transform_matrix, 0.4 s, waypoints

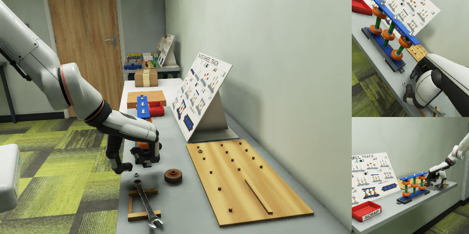R 488 -219 827, 4 0 -100, 100 4 4, 10, tips 25 44 155, 25 89 156, 9 61 105, -14 57 94, -30 56 85. Base. Camera 313 -785 1192, 43 83 -35, 88 -47 -2
matrix: -0.037 0.999 0.040 0.488 0.999 0.037 0.005 -0.219 0.003 0.040 -0.999 0.827; gripper: 0.010; thumb: 0.025 0.044 0.155; index: 0.025 0.089 0.156; middle: 0.009 0.061 0.105; ring: -0.014 0.057 0.094; little: -0.030 0.056 0.085
base: 0.000 0.000 0.000

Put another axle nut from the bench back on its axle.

matrix: -0.022 0.999 0.039 0.488 1.000 0.022 0.005 -0.213 0.005 0.039 -0.999 0.801; middle: 0.009 0.061 0.106
